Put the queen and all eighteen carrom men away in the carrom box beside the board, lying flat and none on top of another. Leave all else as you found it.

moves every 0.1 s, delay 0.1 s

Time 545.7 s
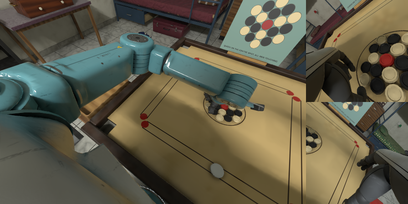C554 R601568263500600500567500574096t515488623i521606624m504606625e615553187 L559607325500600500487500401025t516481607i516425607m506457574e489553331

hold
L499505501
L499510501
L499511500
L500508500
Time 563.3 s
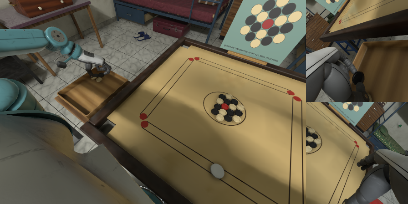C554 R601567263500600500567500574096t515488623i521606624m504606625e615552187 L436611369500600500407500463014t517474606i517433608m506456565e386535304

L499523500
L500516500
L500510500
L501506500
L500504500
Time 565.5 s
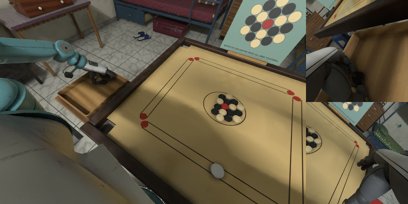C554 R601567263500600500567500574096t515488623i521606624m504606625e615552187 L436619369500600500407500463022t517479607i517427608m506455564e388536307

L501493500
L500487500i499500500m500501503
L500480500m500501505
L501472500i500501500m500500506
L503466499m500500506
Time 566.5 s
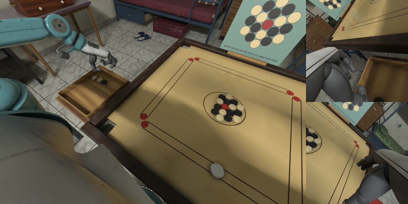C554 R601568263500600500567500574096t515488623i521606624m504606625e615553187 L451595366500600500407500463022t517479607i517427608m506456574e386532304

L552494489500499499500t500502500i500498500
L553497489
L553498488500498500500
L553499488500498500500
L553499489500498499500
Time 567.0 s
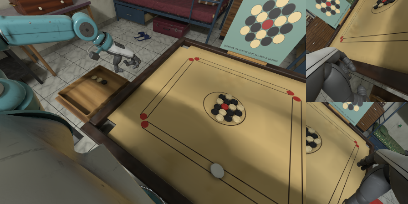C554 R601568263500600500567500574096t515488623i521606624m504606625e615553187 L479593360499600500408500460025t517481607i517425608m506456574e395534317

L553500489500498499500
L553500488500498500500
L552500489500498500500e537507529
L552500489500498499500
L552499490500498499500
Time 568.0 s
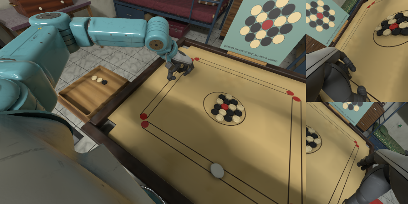C554 R601568263500600500567500574096t515488623i521606624m504606625e615553187 L534593349499600500411499454025t517481607i517425608m506456574e440543342

L553500489e553502503
L552501489500500499500
L552503489
L551506489
L549509490e548503489
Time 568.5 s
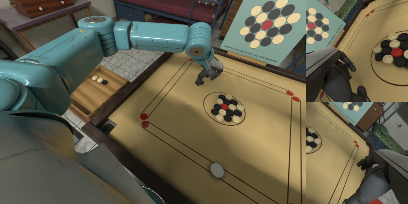C554 R601568263500600500567500574096t515488623i521606624m504606625e615553187 L562595343499600499411499454025t517481607i517425608m506456574e468546341

L543512491
L531518494
L519524496
L509524499
L503521499
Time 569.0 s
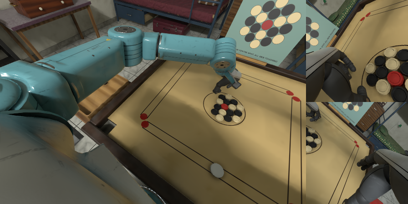C554 R601568263500600500567500574096t515488623i521606624m504606625e615553187 L577603340500600500411499454025t517481607i517425608m506456574e482549336

L500516500
L499514500
L499511501
L500508500500499500500
L501505499
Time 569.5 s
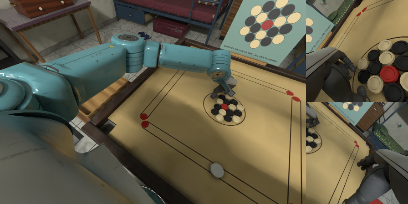C554 R601568263500600500567500574096t515488623i521606624m504606625e615553187 L577611340500600500412500453025t517481607i517425608m506456574e483554334

L501503497
L502501496
L503502494
Li499499500
Li499499500
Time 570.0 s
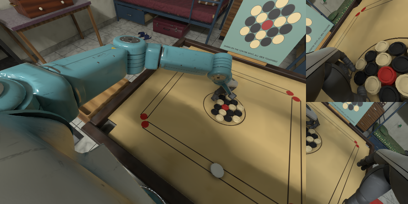C554 R601568263500600500567500574096t515488623i521606624m504606625e615553187 L578612338500600500412500453025t517481607i516426608m506456574e484555333

hold
Lt500496500i500505500
hold
hold
Li500505501
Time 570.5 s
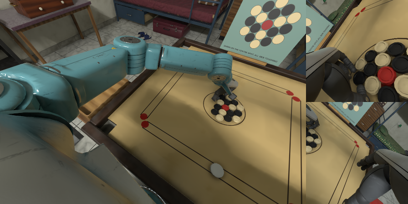C554 R601568263500600500567500574096t515488623i521606624m504606625e615553187 L578612338500600500412500453019t517477606i517430607m506456574e484555333

hold
Lt500497500i500505501
Lt501497500i501505500
Lt500499500i500501500
Lt500500499i500501499m500500499
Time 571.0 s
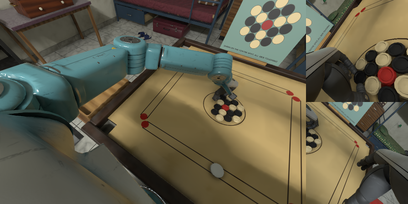C554 R601568263500600500567500574096t515488623i521606624m504606625e615553187 L578612338500600500412500453015t517475607i518435608m506456574e484555333

L500500500t500498499i500503499m500500497
L500497500
L500492500t500497499i500504499m500500497
L500489500t500498499i501503499m500500497
L500487500m500500497e500490503
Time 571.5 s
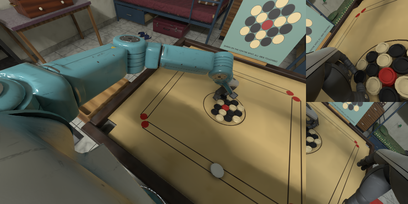C554 R601568263500600500567500574096t515488623i521606624m504606625e615553187 L578609338500600500412500453013t517474606i518435608m506456570e484554334

L499483501m500500497
L495478501t500499500i500502500m500500499
L485474503t500499500
L473474506t500496501i500503501m500500507
L461480508500501500500t500496501i500504501
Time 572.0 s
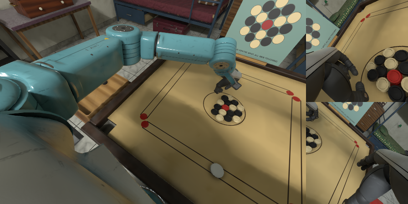C554 R601568263500600500567500574096t515488623i521606624m504606625e615553187 L572598339500600500412500453008t517471606i518439607m506456570e477547338

L452486510t500496501i500504501
L447492511500502501500t500496500i500505500e448492511
L446496511499502501500t501496500i501505500
L446498511499503500500t501496500i501505500
L446500511499504501500t500497500i500504500
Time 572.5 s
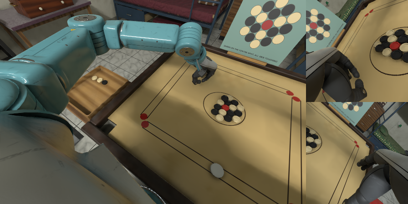C554 R601568263500600500567500574096t515488623i521606624m504606625e615553187 L545593345501600500410501456000t518465607i519446608m506456574e450545342

L445500511500504501500t500497499
L444500511500504501500t500497499
L444500511499505500500t500496500
L444500511499505500500t500496500
L445500511500505501500t500495500i500501499
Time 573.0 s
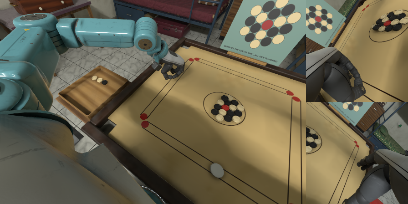C554 R601568263500600500567500574096t515488623i521606624m504606625e615553187 L516593350501600500407501464000t518461607i519448609m507456574e420542336

L445500512500505501500t500499498i501503498m500500499
L445500512499505500500t500497497i501505497m500500497
L445501512499504500500
L446501512500504500500m500500497
L446501512500504501500m500500497
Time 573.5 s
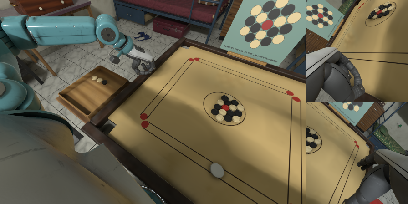C554 R601568263500600500567500574096t515488623i521606624m504606625e615553187 L486593356501600500404501471000t517460606i519449608m507456571e399536321

L445502511500504501500m500500497e475494472
L445504511m500500497
L446506511500502500500m500500497
L447511511500502500500m500500497
L452521510m500500497
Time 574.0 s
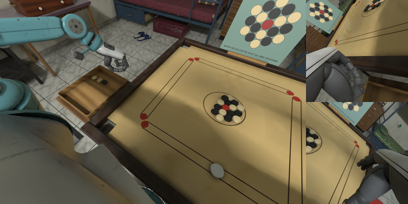C554 R601568263500600500567500574096t515488623i521606624m504606625e615553187 L458596362501600500403501476000t517460606i519449608m507456567e388532307

L460530509500501501500
L475536506
L489538502
L497534500
L500528499
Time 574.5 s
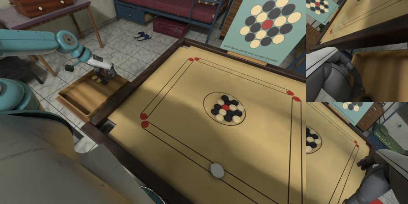C554 R601568263500600500567500574096t515488623i521606624m504606625e615553187 L446613365500600500403500477000t517460606i519449608m507456565e388534308

L500520499
L500513500
L500508500
L500505500
hold
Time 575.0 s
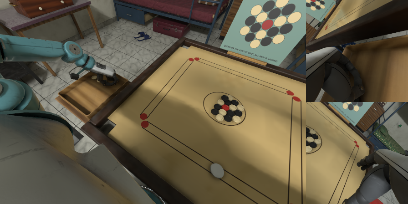C554 R601568263500600500567500574096t515488623i521606624m504606625e615553187 L446620364500600500403500477000t517460606i519449608m507456565e390535310

hold
L500496500
L500491500
L500484500e495500493
L500477500
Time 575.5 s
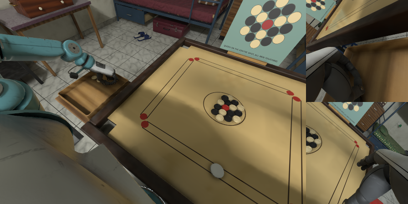C554 R601568263500600500567500574096t515488623i521606624m504606625e615553187 L446617364500600500403500477000t517460606i519449608m507456565e389535309

L502469500
L506464499
L517462497
L529464493500499500500
L541473490
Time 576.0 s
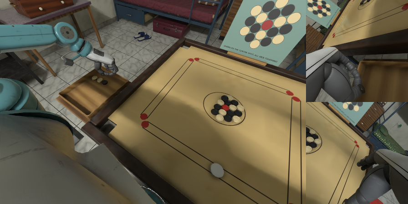C554 R601568263500600500567500574096t515488623i521606624m504606625e615553187 L453599363500600500403500476000t517460606i519449608m507456565e387533306

L549483488499498500500t501497499i501503498
L553491488499497500500t500502500i500497499m500500502
L553495488500496499500t499510501i498485500m500500506
L554497488500496499500t498519501i497479500m499499507
L554498487500496499500t499518501i497481501m499500506
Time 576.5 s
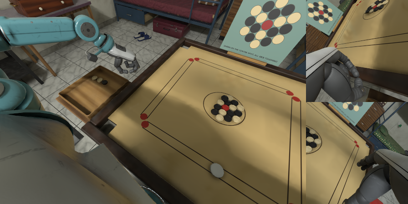C554 R601568263500600500567500574096t515488623i521606624m504606625e615553187 L480594357500600500404500471009t517470607i518436608m507456570e395535317

L553499487500495500500i499489500m500500504
L552500487500495500500
L553500488500495499500t500502499
L554500488500495499500e542510528
L554499488500495500500
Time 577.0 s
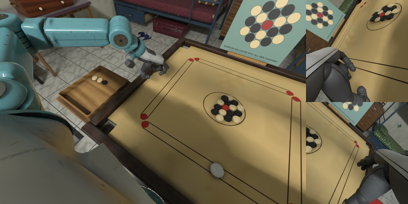C554 R601568263500600500567500574096t515488623i521606624m504606625e615553187 L508593350500600500407500463026t516481606i517425608m506456574e414540332

L553499489500495500500
L553500488500496499500
L553500488501496499500
L553501488501496500500e555505511
L553501488500497500500
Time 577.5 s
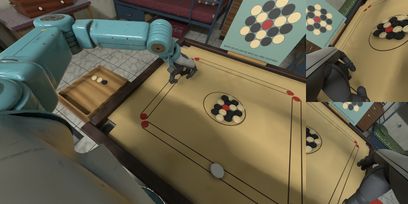C554 R601568263500600500567500574096t515488623i521606624m504606625e615553187 L536593344500600500410500456026t516481606i517425608m506456574e442544342

L553501488500498500500
L553501488500498499500
L553502488
L552504488e551501490
L547506488
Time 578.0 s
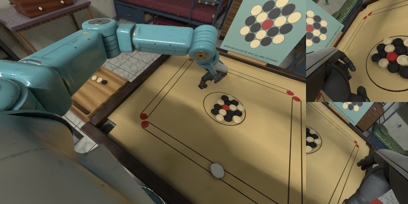C554 R601568263500600500567500574096t515488623i521606624m504606625e615553187 L564594338500600499412499453026t516481606i517425608m506456574e471546340

L541508490
L531514493
L521518496
L510517499
L503514500
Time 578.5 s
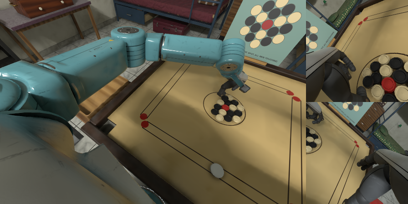C554 R601568263500600500567500574096t515488623i521606624m504606625e615553187 L579601334500600499412499453026t516481606i517425608m506456574e485550334

L500508501
hold
hold
hold
L500507499
L501514499
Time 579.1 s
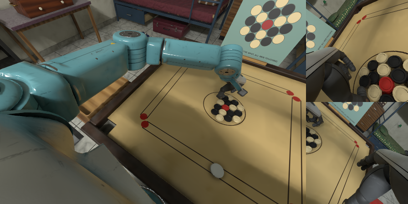C554 R601568263500600500567500574096t515488623i521606624m504606625e615553187 L579603334500600500412500453026t516481606i517425608m506456574e485552334

L501515499
L500510500
L500507499
L500504499
L501502500
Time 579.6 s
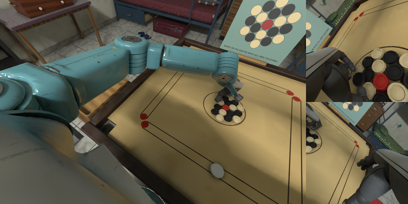C554 R601568263500600500567500574096t515488623i521606624m504606625e615553187 L579609334500600500412500453026t516481606i517425608m506456574e485554333

L500501500
hold
Lt500498500i500503500
L500500500t500496500i500505500
Li500505500
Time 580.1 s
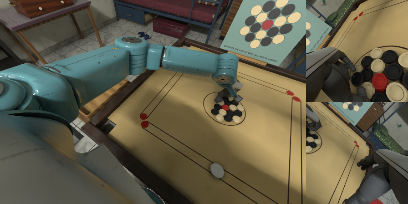C554 R601568263500600500567500574096t515488623i521606624m504606625e615553187 L579610334500600500412500453023t516480606i517427607m506456574e485555333

Lt501497500i501505500
Li501505500
Li500505500
Lt500497500i500505500
Lt499500500i500501500
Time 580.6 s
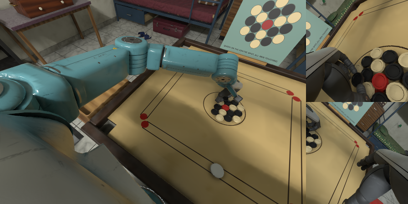C554 R601568263500600500567500574096t515488623i521606624m504606625e615553187 L579610334500600500412500453017t517477606i517434608m507456574e485555333

Lt500499499i500501499m500501498
Lt500499499m500500497
Lt500497499i500503499m500500497
Lt500497500m500500497
Lm500500497
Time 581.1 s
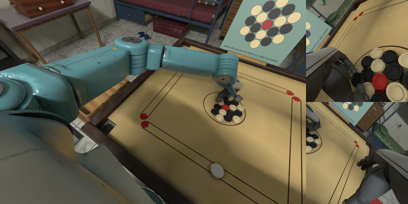C554 R601568263500600500567500574096t515488623i521606624m504606625e615553187 L579610334500600500412500453015t517476606i517434608m507456571e485555333

Li501504499m500500497
L500498500m500500497
L500495500
L500491500e500492502
L500489500t500498499
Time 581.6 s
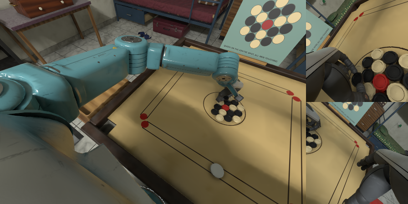C554 R601568263500600500567500574096t515488623i521606624m504606625e615553187 L579608334500600500412500453015t517475607i518434608m507456566e485553333

L500491500
hold
L500499501m500499499
hold
hold
L499493500m500500499
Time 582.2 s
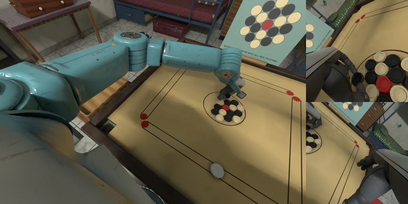C554 R601568263500600500567500574096t515488623i521606624m504606625e615553187 L580605334500600500412500453015t517474607i518434608m507455565e485552333

L497487501
L491482502
L483481504
L472482506
L463486508
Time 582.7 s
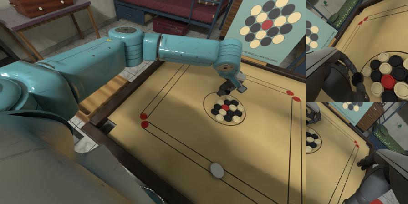C554 R601568263500600500567500574096t515488623i521606624m504606625e615553187 L574597335501600500412500453015t517474607i518434608m507455565e478548337

L455491510500501501500e457492514
L451494511500502501500
L448496512500503500500
L448497512499504500500
L448499512499505501500
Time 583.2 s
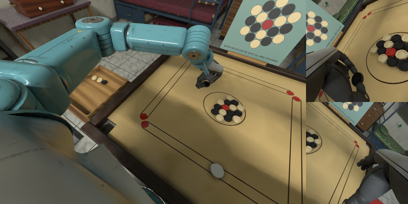C554 R601568263500600500567500574096t515488623i521606624m504606625e615553187 L549593341501600501410501456015t517474607i518434608m507455565e452545342

L449500512500506501500
L449500512500507501500e447491492
L449500512499507500500
L449500512499507500500
L449501512500508501500
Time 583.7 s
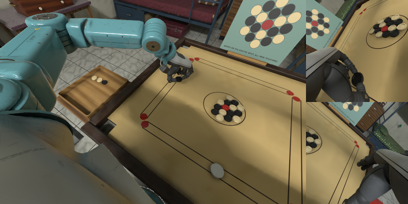C554 R601568263500600500567500574096t515488623i521606624m504606625e615553187 L522593347501600500406501467015t517474607i518434608m507455565e424542337

L449501512500508501500
L448500512499508500500
L448500513499508500500
L448500513500507501500
L449501513500507501500
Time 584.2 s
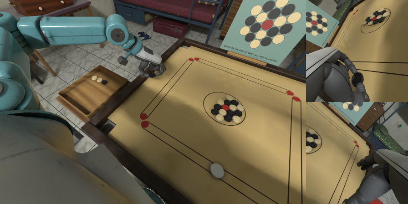C554 R601568263500600500567500574096t515488623i521606624m504606625e615553187 L495593353501600500402501480015t517474607i518434608m507455565e403537324

L448501512500507501500
L448502512500506500500
L448504512500505500500
L449508513e485498481
L451512512500503501500
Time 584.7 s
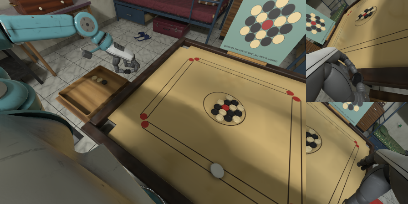C554 R601568263500600500567500574096t515488623i521606624m504606625e615553187 L467594360501600500400501490015t517474607i518434608m507455565e391533312

L457521511
L465531508
L478537505
L491537502
L498533500
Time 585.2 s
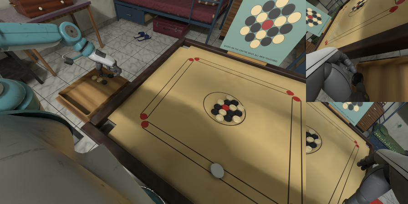C554 R601568263500600500567500574096t515488623i521606624m504606625e615553187 L450608364500600500400500493015t517474607i518434608m507455565e390534311

L500526500
L500518500
L500512500
L500508500
L500505500i501505498
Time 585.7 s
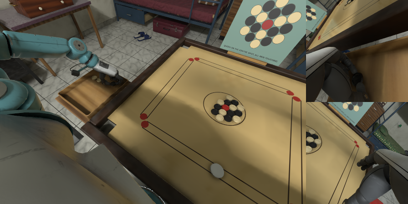C554 R601568263500600500567500574096t515488623i521606624m504606625e615553187 L449619364500600500400500493015t517474607i518434608m507455565e393536314

hold
hold
Li500504498
Lt500499500i500501500
Lt500501500i500499500
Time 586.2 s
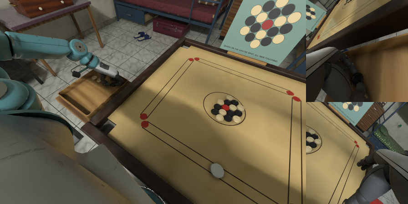C554 R601568263500600500567500574096t515488623i521606624m504606625e615553187 L449620364500600500400500492015t517474607i518434608m507455565e393536314

Lt500502500i500499500
Lt500503500i500498500
Lt500503500i500497500
Lt499504500i499495500
Lt499502500i499495500
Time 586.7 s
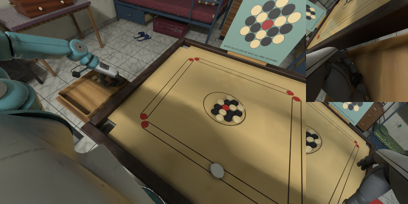C554 R601568263500600500567500574096t515488623i521606624m504606625e615553187 L449620364500600500400500492021t517478607i518430608m507455565e393536314

Li500496500
hold
hold
Li500499501
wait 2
L500498500i499500501
L500494500
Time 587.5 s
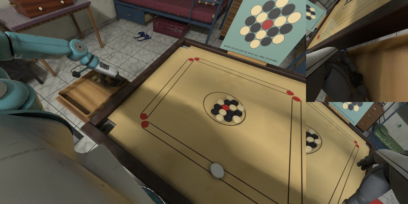C554 R601568263500600500567500574096t515488623i521606624m504606625e615553187 L449620364500600500400500493023t516479607i518427608m507455565e393536314

L500486500m500500502
L500479500i500501499m500501505
L500472500m500500506
L502467499m500500506
L510463495t500499500m500500504
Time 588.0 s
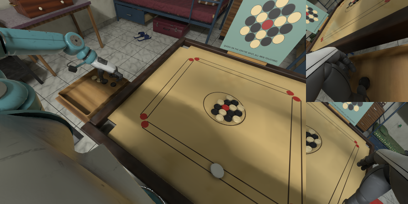C554 R601568263500600500567500574096t515488623i521606624m504606625e615553187 L449610364500600500400500492023t516479607i517427608m507456570e390533310

L521462490500501500500m500501503
L532470484500503500500e500501500
L540480480499505500500t500502500i500498500
L545488478499507499500
L547493477500508499500
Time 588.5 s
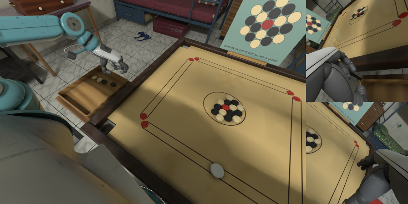C554 R601567263500600500567500574096t515488623i521606624m504606625e615553187 L464594357500600500400500498023t516480607i517426608m507457574e391533311

L548497477500509500500
L548498478500510500500
L548499478500511500500
L548500477500512499500
L548500477500512499500e534508527
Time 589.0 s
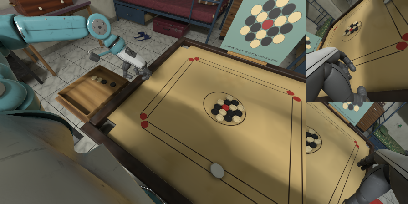C554 R601567263500600500567500574096t515488623i521606624m504606625e615553187 L490593345499600500401499516024t516481607i517426608m507457574e403537325

L547499477499512500500
L547499477500512500500
L548501477500512499500e544508523
L549500477500512499500
L548500478500511500500
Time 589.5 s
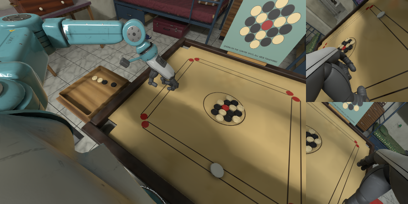C554 R601568263500600500567500574096t515488623i521606624m504606625e615553187 L515593333500600500407500537024t516481607i517426608m507457574e426542338

L547500477500509500500
L548500477500508499500
L548501477500507499500e550502506
L547502477500505499500
L546503477500503500500
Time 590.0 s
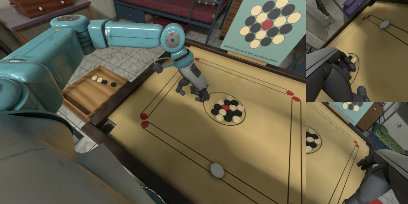C554 R601568263500600500567500574096t515488623i521606624m504606625e615553187 L541594321500600500414500551024t516481607i517426608m507457574e453545342

L546505478
L544508480
L539512482501500499500e539504490
L528519486
L517523491
